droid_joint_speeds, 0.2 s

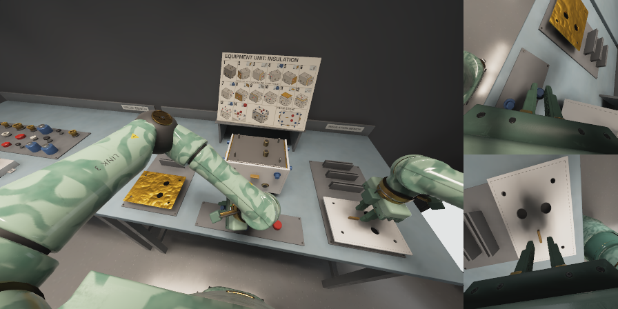R joints 68 68 -79 108 104 -95 -22, 413 -364 88, 0 -1 -100, -100 -1 0, 26. L joints 90 0 -122 105 114 -124 81, 360 90 65, 30 56 -77, 89 14 44, 15. Torso joints 391. Base. Camera 128 14 574, 69 12 -71, 18 -98 0

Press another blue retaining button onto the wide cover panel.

[-0.01, -0.01, 0.00, -0.02, -0.01, 0.02, -0.01, 0.76, 0.21, 0.19, 0.02, 0.41, -0.59, 0.29, 1.15, 1.00, 0.006, 0.000, 0.000, 0.00]
